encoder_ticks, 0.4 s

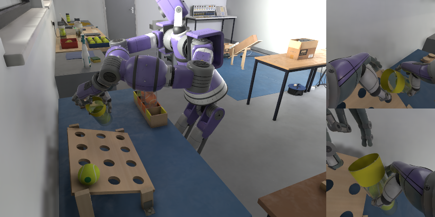R joints 107 -4 -91 80 47 -90 108, 539 148 189, 5 15 -99, 94 -35 -1, 67, tips 14 6 125, 24 88 126, 6 88 126, -10 43 56. L joints 107 61 -77 84 111 -58 6, 570 236 277, -16 -44 -88, -94 34 0, 79, tips 15 0 124, 24 -93 126, 6 -93 126, -10 -41 65. Torso joints 456. Base. Camera 634 1078 668, -35 -81 -46, -92 40 0
3268,2003,1014,2953,2578,1026,3273,67,14,6,125,24,88,126,6,88,126,-10,43,56,3264,2745,1170,3006,3306,1387,2118,79,15,0,124,24,-93,126,6,-93,126,-10,-41,65,456,0,0,2048

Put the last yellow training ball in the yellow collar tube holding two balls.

3268,2003,1015,2953,2579,1025,3272,53,17,39,120,23,71,125,6,72,122,-10,43,56,3300,2752,1179,2907,3239,1322,2102,79,15,0,124,24,-93,126,6,-94,126,-10,-41,66,456,0,0,2048
